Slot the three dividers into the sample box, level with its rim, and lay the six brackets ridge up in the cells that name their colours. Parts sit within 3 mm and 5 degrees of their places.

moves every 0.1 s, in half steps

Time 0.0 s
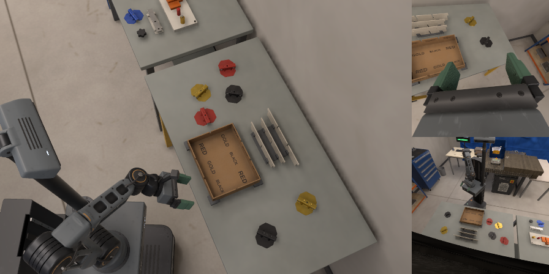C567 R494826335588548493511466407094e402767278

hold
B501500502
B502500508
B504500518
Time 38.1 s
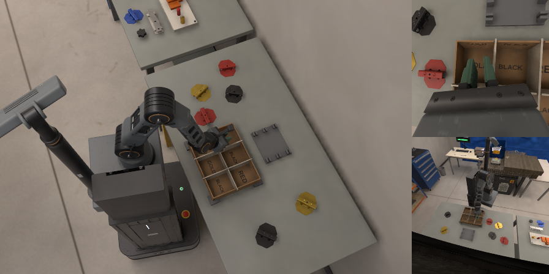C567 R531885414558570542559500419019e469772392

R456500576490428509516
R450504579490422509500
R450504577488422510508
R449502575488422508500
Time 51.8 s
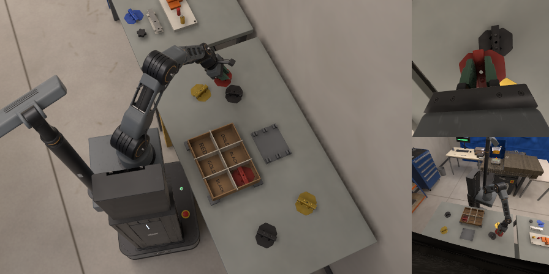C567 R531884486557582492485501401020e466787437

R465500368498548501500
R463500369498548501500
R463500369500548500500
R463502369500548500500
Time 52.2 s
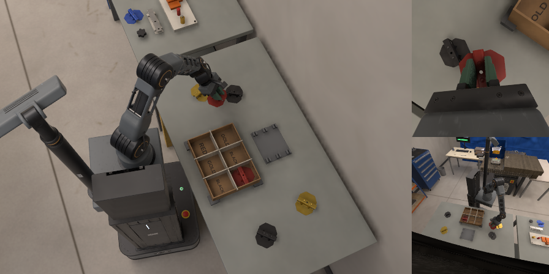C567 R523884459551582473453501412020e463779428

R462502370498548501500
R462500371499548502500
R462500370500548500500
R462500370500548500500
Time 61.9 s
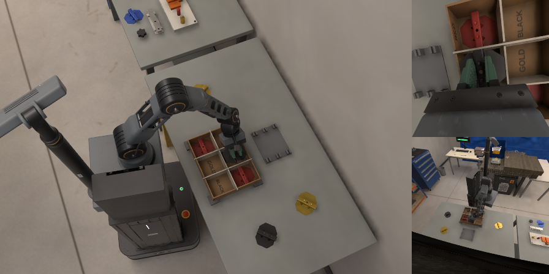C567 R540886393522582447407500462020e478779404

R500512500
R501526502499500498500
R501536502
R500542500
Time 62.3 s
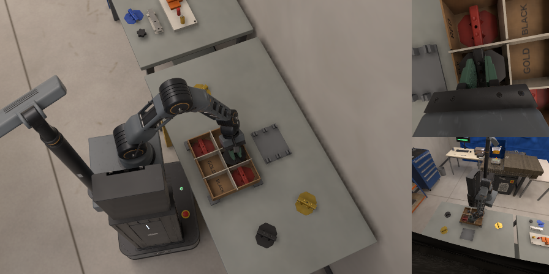C567 R540892393522582447407500462020e482781406

R500542500
R500538500
R499528502
R498516501
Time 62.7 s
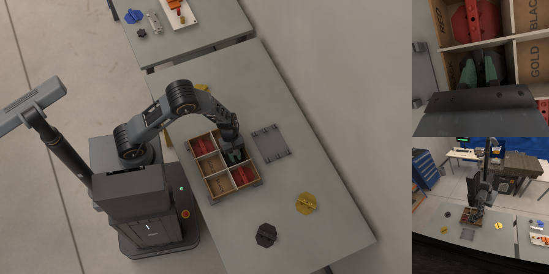C567 R540899393522582447407500462020e486786407

R500508500
R500504500
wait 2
R500502500500500500512
hold
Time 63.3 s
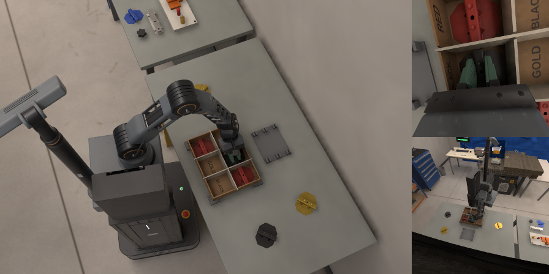C567 R540900393522582447408500462020e487786407

hold
R500500500
hold
hold
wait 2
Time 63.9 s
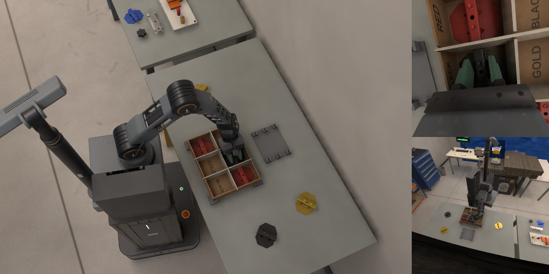C567 R540900393522582447407500462032e487786407

R500492500
R500482500
R500456500
R500434500
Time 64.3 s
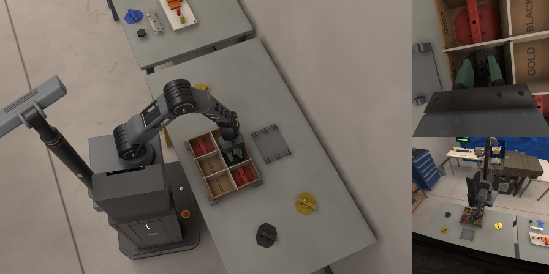C567 R540896393522582447408500462032e485784406

R500420500
R498426499
R499446498
R500472500
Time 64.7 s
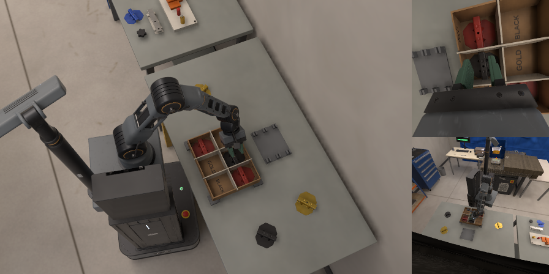C567 R540881393522582447408500462032e475776403

R500490500
R500496500
hold
hold
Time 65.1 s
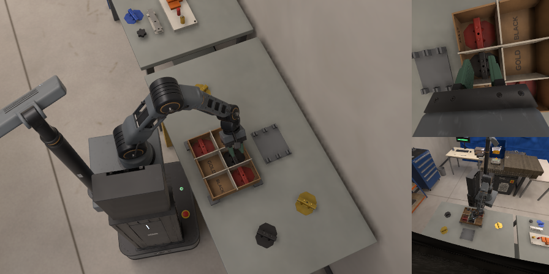C567 R540880393522582447408500462032e474776403

B499500500
B494500501
B484500503
B472500507
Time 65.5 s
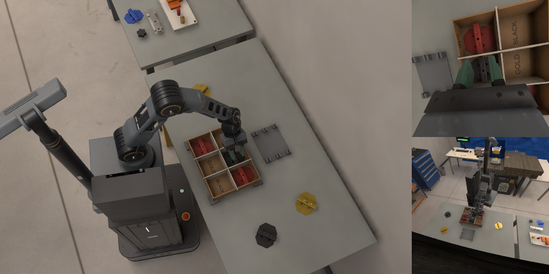C567 R541880388522582446407500463032e475776400

B460499514
B451498518
B443498518
B437498516
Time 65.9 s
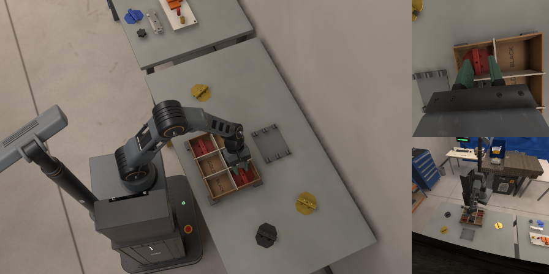C567 R544880370523582447408500460032e478776382

B433498515
B431497516
B432497515
B435497512
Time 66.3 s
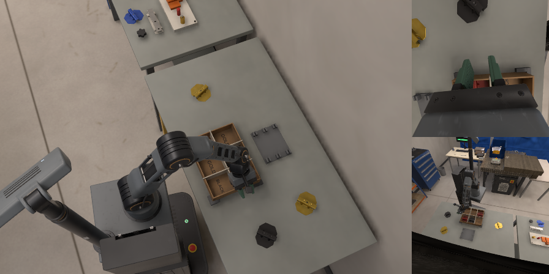C567 R549880349525582448410500457032e482776356

B442498508
B447498506
B457498505
B467498503
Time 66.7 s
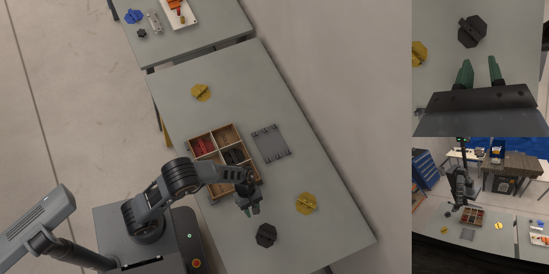C567 R554880329527582449411500454032e487776335

R499500504 B479498500
hold
hold
hold
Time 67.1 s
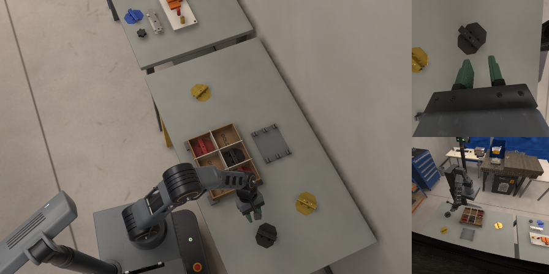C567 R555880325526582449411500455032e488776330

hold
hold
hold
R505504496500494500500 B500500500
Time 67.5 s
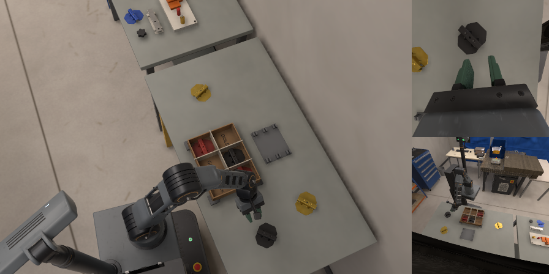C567 R555880325526582449411500454032e488776330

R517508487500484500508
R538520466501460502500
R556530450501440502500
R566542441502428501500
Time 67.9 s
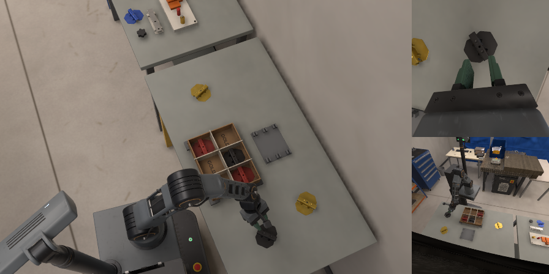C567 R564884317540582460430500429037e491777326

R563546446502428501500
R543536462501448502500
R521520479500470500500
R508506493
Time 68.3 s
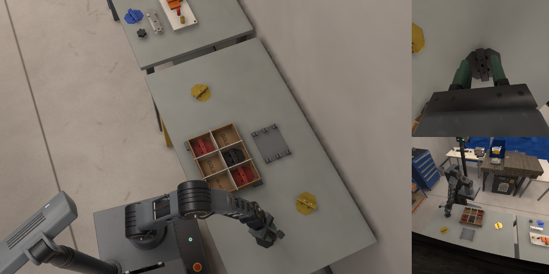C567 R571891310550583475456500410040e497780319

R503502497500496500500
hold
hold
R502508499
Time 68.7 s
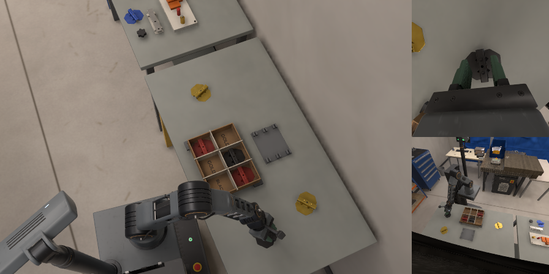C567 R572891310550583476457500410040e498780319

R504518499500498500500
R506528498
R504532499
R502532499
